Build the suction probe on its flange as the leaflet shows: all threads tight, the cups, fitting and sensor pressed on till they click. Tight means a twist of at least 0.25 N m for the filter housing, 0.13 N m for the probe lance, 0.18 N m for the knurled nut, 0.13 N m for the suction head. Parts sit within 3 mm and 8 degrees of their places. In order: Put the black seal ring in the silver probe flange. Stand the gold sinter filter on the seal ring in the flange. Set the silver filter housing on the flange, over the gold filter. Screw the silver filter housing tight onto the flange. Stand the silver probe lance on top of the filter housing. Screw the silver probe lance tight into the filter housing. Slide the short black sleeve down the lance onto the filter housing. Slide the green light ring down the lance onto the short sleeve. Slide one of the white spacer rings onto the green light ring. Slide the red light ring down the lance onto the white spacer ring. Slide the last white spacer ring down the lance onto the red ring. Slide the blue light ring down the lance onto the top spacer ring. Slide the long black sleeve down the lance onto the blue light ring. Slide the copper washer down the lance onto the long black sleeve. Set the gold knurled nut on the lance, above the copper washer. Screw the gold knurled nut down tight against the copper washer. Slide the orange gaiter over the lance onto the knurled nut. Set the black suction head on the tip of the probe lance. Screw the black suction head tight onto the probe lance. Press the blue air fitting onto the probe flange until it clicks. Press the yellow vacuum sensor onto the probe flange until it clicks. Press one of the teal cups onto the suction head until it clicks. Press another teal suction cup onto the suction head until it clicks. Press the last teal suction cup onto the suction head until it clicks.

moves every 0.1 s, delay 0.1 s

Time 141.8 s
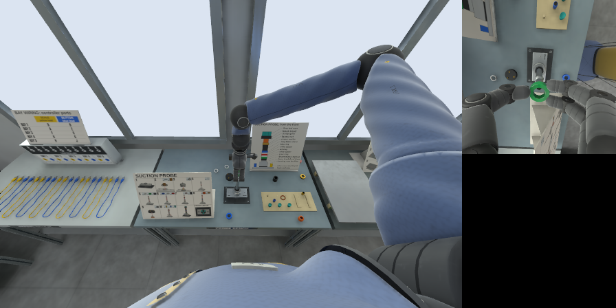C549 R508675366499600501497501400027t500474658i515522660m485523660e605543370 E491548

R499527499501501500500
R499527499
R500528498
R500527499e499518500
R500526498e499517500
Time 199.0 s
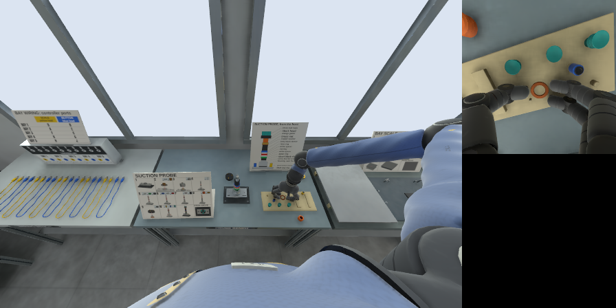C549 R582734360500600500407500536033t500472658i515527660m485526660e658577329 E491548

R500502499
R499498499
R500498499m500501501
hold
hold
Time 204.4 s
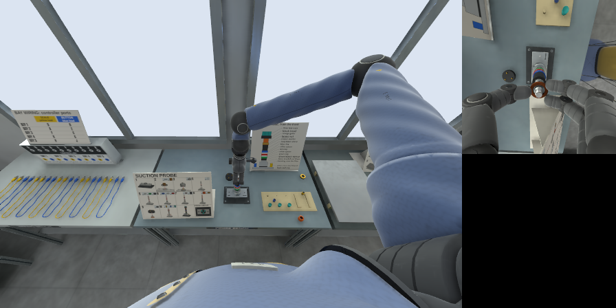C549 R507683366499600501497501400022t500476659i515520660m485520660e605550370 E491548

R499513499
R499506498
hold
hold
hold
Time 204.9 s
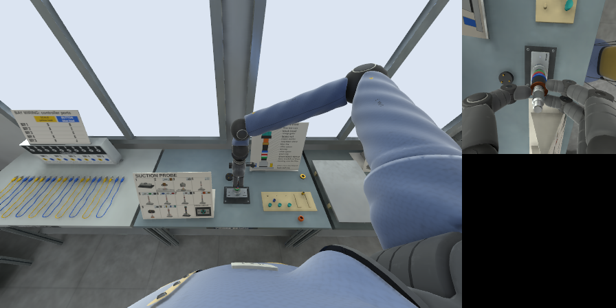C549 R507689366498600502497502400022t500476659i515520660m485520660e604555370 E491548

R499498499500501500500t500504498i500497499m500497499
R499498499500503500500t500500499i500499500m500499500
R499499499500504500500t500498500i500502500m500502500
R499498499500503500500t500497500i500503500m500503500
R499491499500502500500t500495500i500505500m500505500
R499482499t500495500i500508500m500507500e504487499
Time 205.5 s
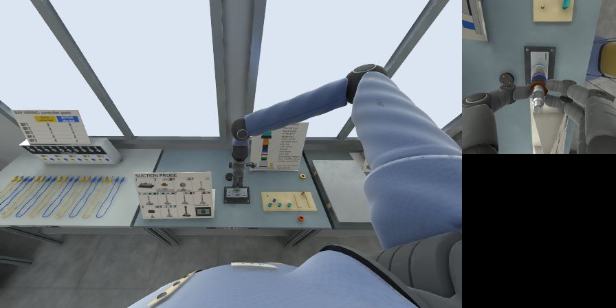C549 R507689366498600502493501400025t500474659i515521660m485521660e604556370 E491548

R499472498i500506500
R502467498t500499500i500503500m500503500
R514470499t500497500i500504500m500504500
R528477500
R543489502e544492478
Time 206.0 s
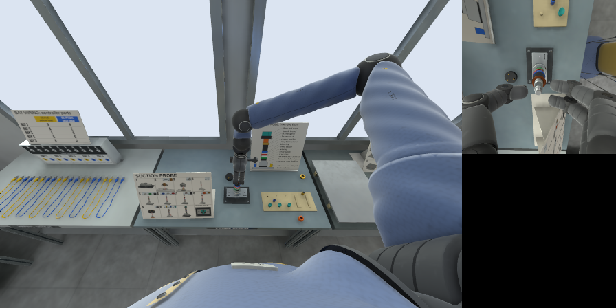C549 R510677366498600502492502400037t500469659i515528660m485528661e609547368 E491548

R552499503e550496473
R554507505500501499500
R553510506
R552513507
R551514509e544507467
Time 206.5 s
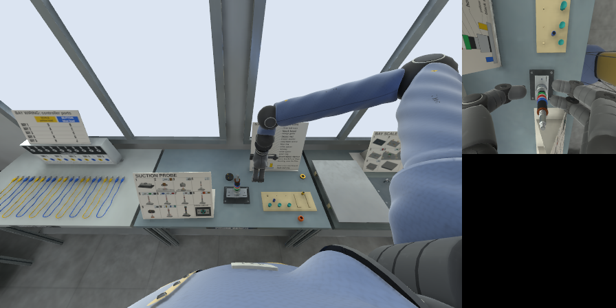C549 R535677369498600502491502400042t500467659i515531660m485531661e633546355 E491548

R550516510e538505469
R550517511500501499500
R550518512
R549521512
R549521514500501500500e525509475
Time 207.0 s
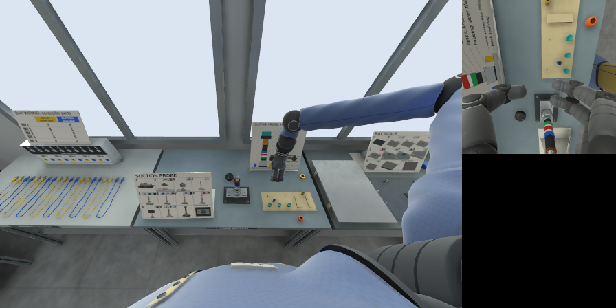C549 R563686375499600501490501400042t500467659i515531660m485531661e652550339 E491548

R548521516e521507477
R547522517
R546522517
R545523517
R545524519501501499500e510519486
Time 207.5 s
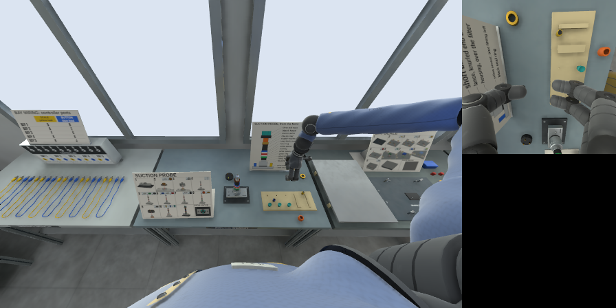C549 R588698383499600500490500401042t500467659i515531660m485531661e662553328 E491548

R546524519e508518488
R545524519e503512495
R542524519
R540523519
R535520517
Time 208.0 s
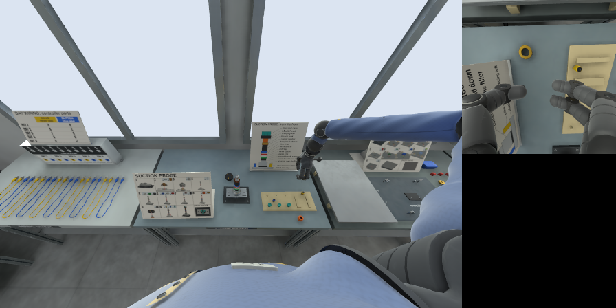C549 R612712393499600500489500401042t500467659i515531660m485531661e664561324 E491548

R529517514500501499500
R520514509
R512511505
R506506502
hold
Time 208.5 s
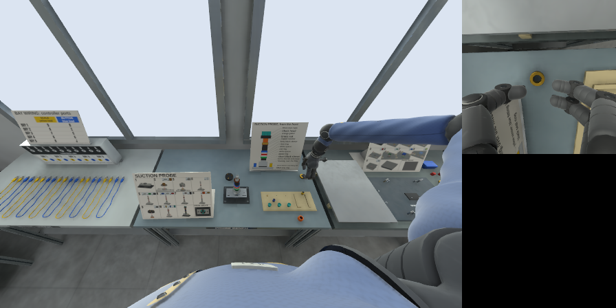C549 R626722400500600499488499401042t500467659i515531660m485531661e663565325 E491548

R499498499501500500500
hold
hold
R500508499
R500518500
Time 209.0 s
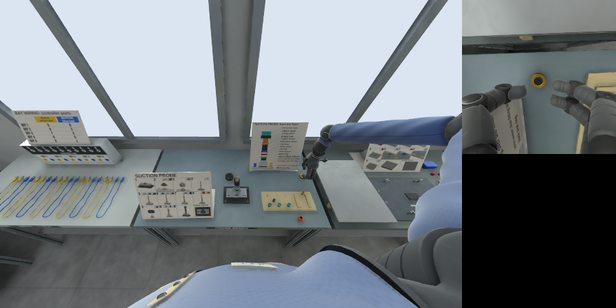C549 R627722400500600500488500401042t500467659i515531660m485531661e663565325 E491548

R500524500e489513511
R500523501t500507500i500495500m500495500e488511512
R499517499t500508500e491511509
R499511498i500495500m500494500
R498505498i500495500m500494500
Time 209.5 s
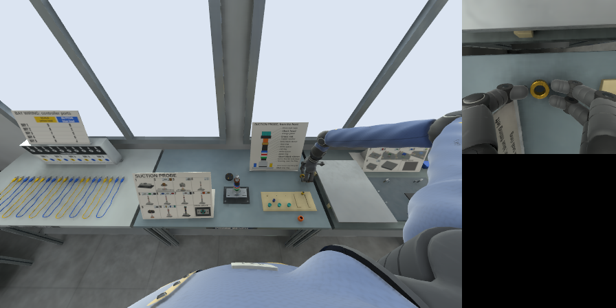C549 R628734401500600499488499401034t500472659i515528660m485528661e659570329 E491548

R499500499t500497500i500495500m500494500
Rt500496500i500495500m500500499
Ri500495500
Ri500495500
Rt500503499i500499499m500497499
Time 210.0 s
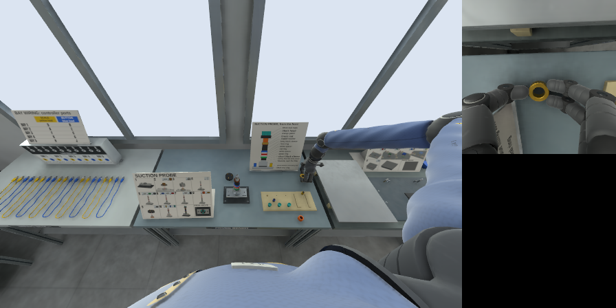C549 R627735401500600500488500401030t500471659i515521660m485525660e658571330 E491548

Rt500506498i500498498m500495499
hold
R499497499m500496499
R499491499t500505499i500496499m500496499
R498483498500499499500t500505498i500496498m500495498
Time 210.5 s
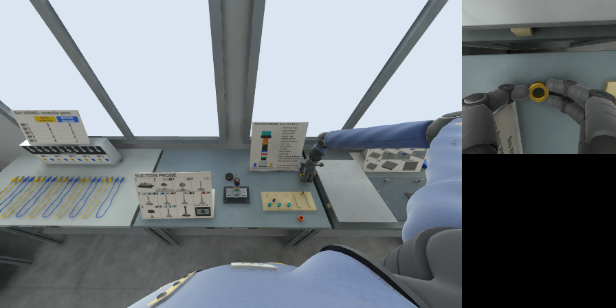C549 R627735401500600500488500401027t500473658i515521660m485523660e658571329 E491548

R493477492500493499500
R486473485500486500500t500507498i500494498m500493498e510492489
R477471480500479500500t500508497i500493497m500492497e511494487
R467470478500474500500
R459471481500471500500t500508496i500492496m500491496
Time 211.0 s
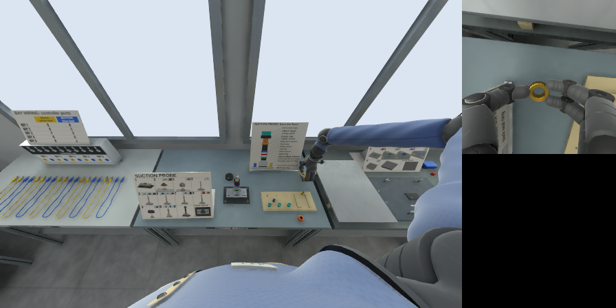C549 R622724396500600500507500400026t500473658i515521660m485522660e663566324 E491548

R454472483500469500500i500492497
R453473484499468500500t500508497
R452474485499469500500
R451474486499469500500e487487518
R452475486499469500500
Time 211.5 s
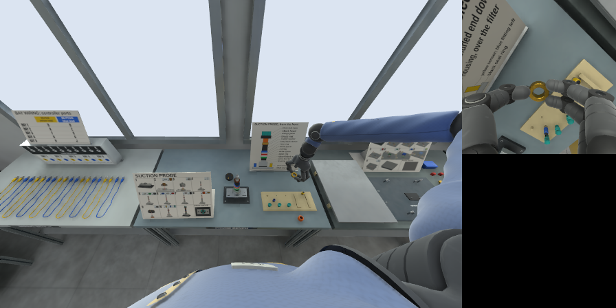C549 R599710388500600501559501419026t500474658i515521661m485522660e662561326 E491548

R451474488499468500500
R451474488500468500500
R450474488500469500500
R451475488499470500500e477487525
R451475489499469500500e473486527
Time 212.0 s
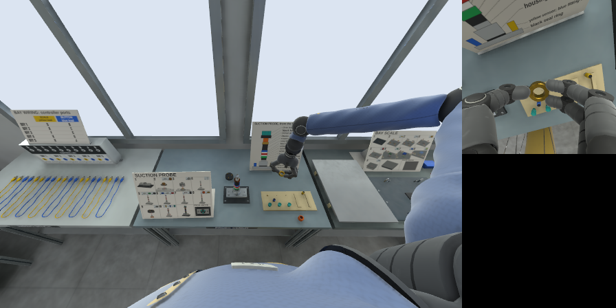C549 R574697382500600501593500464026t500474658i515521661m485522660e654553337 E491548

R450474489499468500500e471486526
R451474488500469500500e472486524
R452473488500469500500
R451472489500469500500
R452476487499469500500
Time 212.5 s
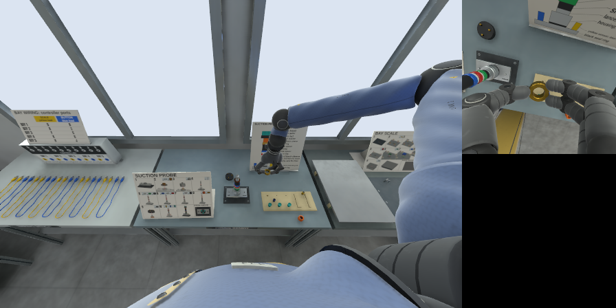C549 R548684376500600501598500521026t500474658i515521661m485522660e639546350 E491548

R452473488499469500500e465481522
R452472488499469500500
R454473488500470500500
R456474488500471500500
R462477489500475500500
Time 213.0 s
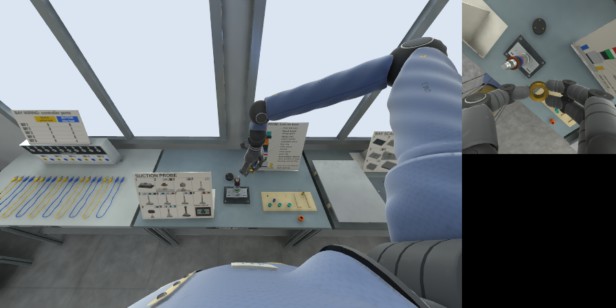C549 R524671371500600500571500571026t500474658i515521661m485522660e619537363 E491548

R467480490499479500500e471486511
R475486492499487500500e480490507
R481490494500493500500e486494505
R490495496e496499502
hold
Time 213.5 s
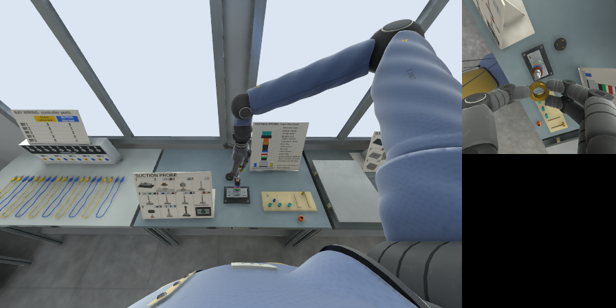C549 R509662367500600500545500589026t500474658i515521661m485522660e605529369 E491548

hold
hold
hold
hold
R498499498500500500500
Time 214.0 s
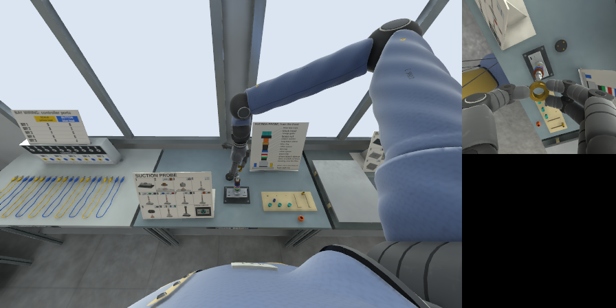C549 R508662367500600500545500590026t500474658i515521661m485522660e604529369 E491548

hold
R498499498
Rt500508498m500490495
hold
hold
R499508498501500499500
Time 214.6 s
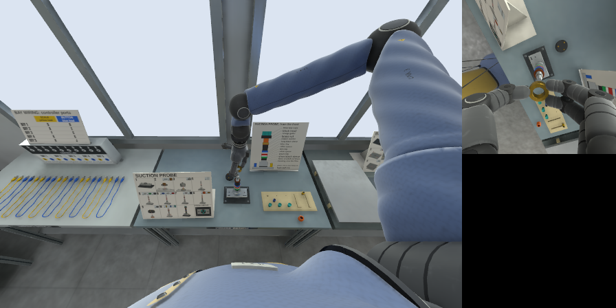C549 R507662366500600500545500590026t500473659i515520661m485522660e603530369 E491548

R498518499501500497500
R498524499502500496500
R497525500502500497500
R499526499502500498500
R499526498e493518504
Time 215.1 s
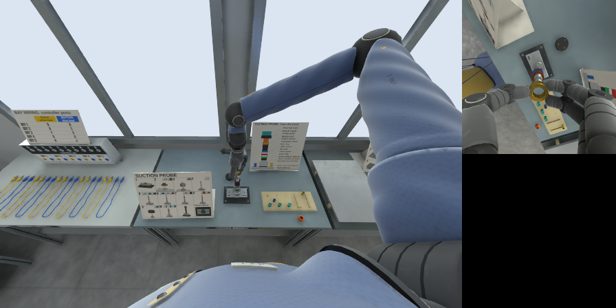C549 R507673367504600502545496589026t500473659i515520661m485522660e597537372 E491548

R499526498e495517503
R499523499
R500518498
R499512499
R499506498
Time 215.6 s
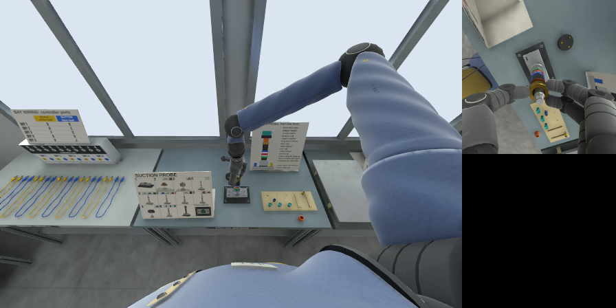C549 R507685367505600502544495589026t500473659i515520661m485522660e594543374 E491548

hold
hold
R499501498500520501500
R499501498501541502500t500507498i500494498m500491496
R499501498501550503500e512515497
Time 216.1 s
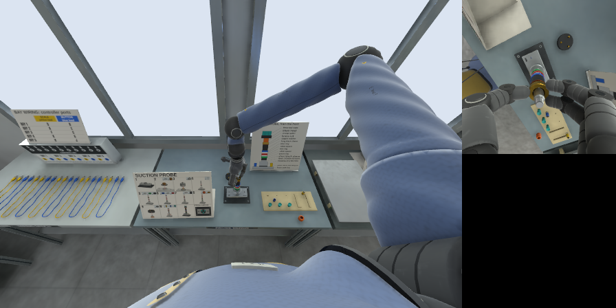C549 R507686367505600503553495584026t500473659i515520660m485522660e595545374 E491548

R499502498501551503500i500494497
R498502498500551502500m500491496
R499501498500551502500t500506498m500491496
R498501498500551502500e513512496
R498501498500551502500
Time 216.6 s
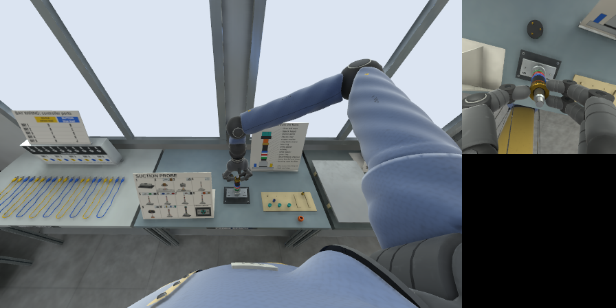C549 R507687367502600501599498510026t500474659i515521660m485523659e600553372 E491548

R498501498500551502500
R498501498500551501500
R498501498500551501500e508512496
R498501498500552500500
R497501499500552500500
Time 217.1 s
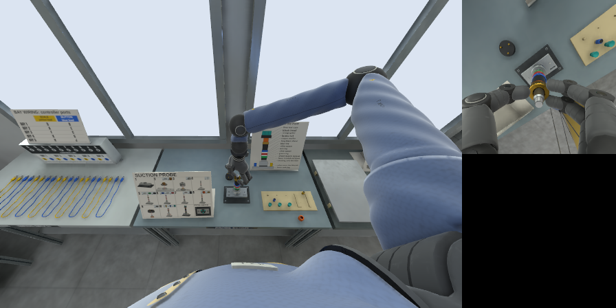C549 R507686367500600500568500427026t500473659i515521660m485523659e605557370 E491548

R497501499500551500500e506512497
R497501499500550500500
R497501499500551500500
R498500499500551500500e505509497
R498500500500551500500
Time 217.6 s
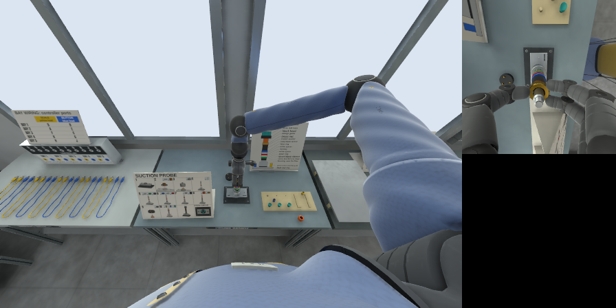C549 R507687367500600499483499401026t500473659i515521660m485522659e607564369 E491548

R498499500500551499500
R498499500500552499500
R498499500500551500500e504508497
R498498500500550500500
R499498500500549500500
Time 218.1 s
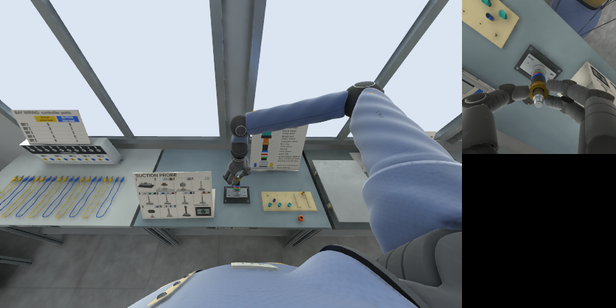C549 R507687367500600499411499454026t500473659i515521660m485522659e609568368 E491548

R499497500500549499500e502507498
R499497500500549499500
R499497500500549500500
R499497499500549500500e505506497
R499497499500549500500
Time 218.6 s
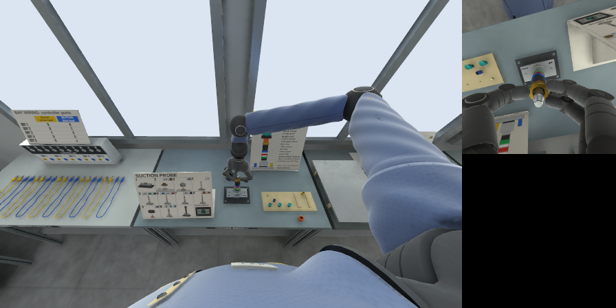C549 R507686366500600500408500539026t500473659i515520660m485522660e610572367 E491548

R499496499500548500500
R499496499500547500500t500507497i500495498m500492496e501491501
R500496499500535500500e499483503
R499497498500516500500e499488502
R499497498
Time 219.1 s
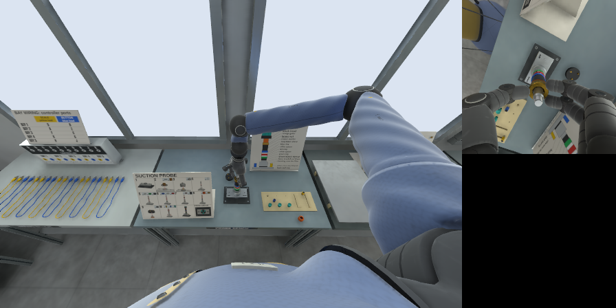C549 R507686366500600500465500594026t500473659i515520660m485521660e609570367 E491548

hold
Rm500493497
R499499498500501500500t500503499i500498499m500497499
R499500498500502500500t500499500i500500499m500501500e501496500
R499501498500503500500t500498500i500502500m500502500e499492501
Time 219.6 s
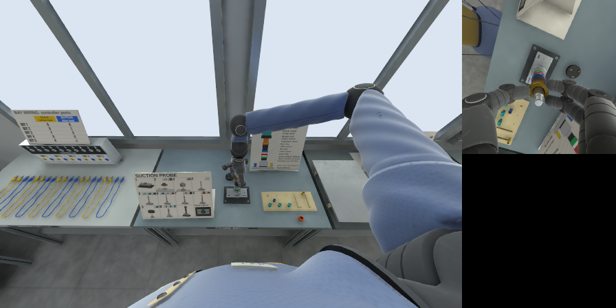C549 R507686366500600500469500595026t500473659i515520661m485522660e609569367 E491548

R499501498500503500500t500497500i500503500m500503500e497489502
R500500499500490499500t500496500i500504500m500504500e499491502
R500499499500469500500t500495500i500510500m500507500
R500499499500455500500t500497499i500508499e502493500
R500498499500451500500t500499499
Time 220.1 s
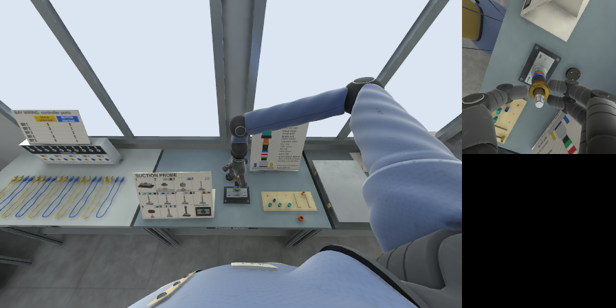C549 R507687366500600500453500588035t500469659i515525661m485526660e607564369 E491548

R499498500500450500500i500501499e497489502
R499499499500450500500
R499499499501449500500
R499498499501450500500e498490501
R499499499500450500500
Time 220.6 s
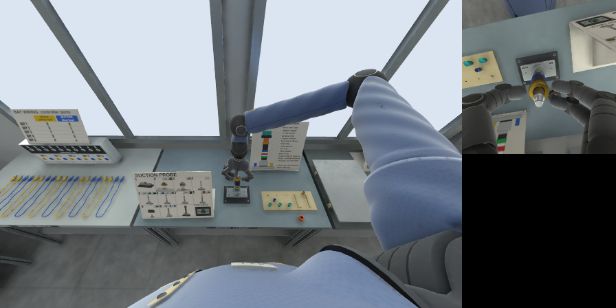C549 R507686367500600500402500517041t500468658i515531660m485530660e606559370 E491548

R499498499500450500500
R499499499500452500500
R499499499500453500500e498491501
R499499499500453500500
R499498499501452500500
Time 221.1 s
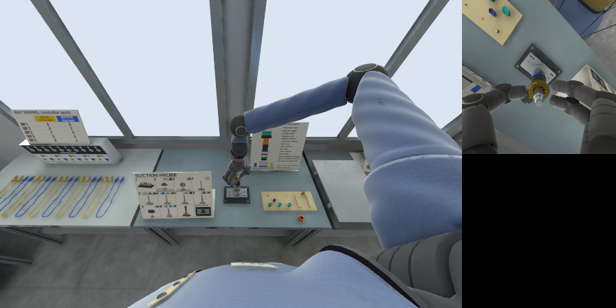C549 R507687367500600499425499434041t500468658i515531660m485531660e604555371 E491548

R499498499501451500500
R499498499501449500500
R499499498500449500500
R499499498500450500500
R499499499500450500500
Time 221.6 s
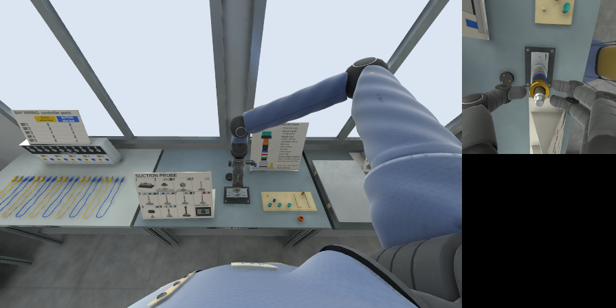C549 R507687367500600500505500400041t500468658i515531660m485531660e602551371 E491548

R499499499501450500500e497489501
R499498499501450500500
R499498498500450500500
R499499498500450500500
R499499499500451500500e496490501
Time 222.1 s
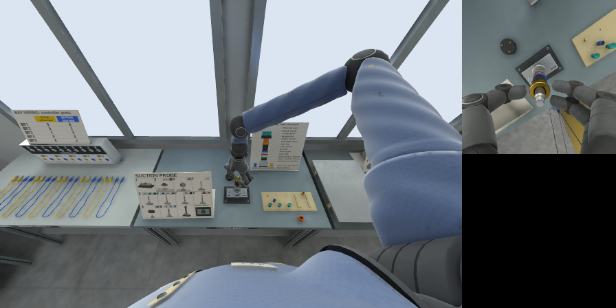C549 R507687367500600500583500444041t500468658i515531660m485531660e599546372 E491548

R499498499500451500500
R499498498501450500500e494487501
R499499498501450500500
R500499498500450500500
R500499498500450500500t500502500e496489500
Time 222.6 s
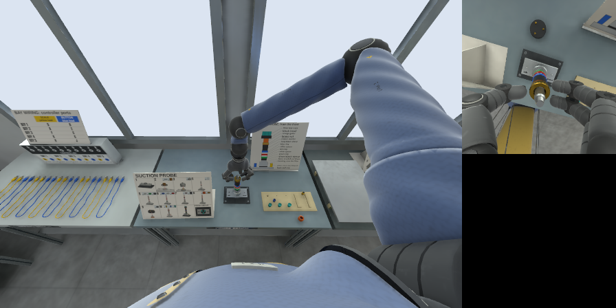C549 R507687367500600500595500530041t500468658i515531660m485531660e595540373 E491548

R499498499500450500500t500506500i500496500m500495500
R499498499500450500500
R499498499500456500500i500496500e493489501
R500499498500473500500t500499500i500496500m500495500
R500499499500489500500t500497500i500496500m500495500
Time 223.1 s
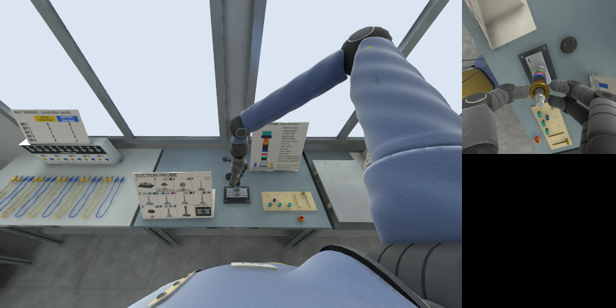C549 R507687366500600500537500593032t500473658i515527659m485526660e591533374 E491548

R500500499500499500500i500496500
R500498499500508500500i500496500m500501500
R499499498500527500500i500496501m500501500
R498499498500543500500i500496501
R499499498500549500500t500504499i500500499m500497499e510514498
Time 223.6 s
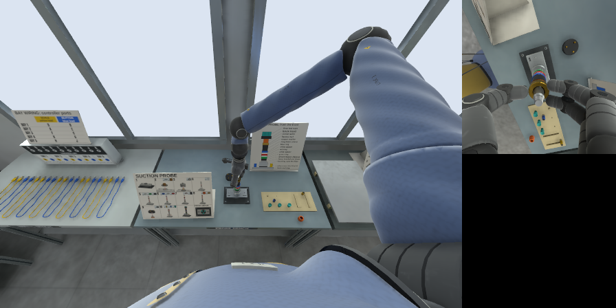C549 R507687366500600500551500586031t500470658i515522660m485524660e593536373 E491548

R500499498500550499500t500507498i500498498m500495498
R499499498500551500500t500508498i500496498m500493498
R499499498500551500500i500495498e510513498
R499499498500552500500t500506498i500494498m500493498
R499499499500551499500
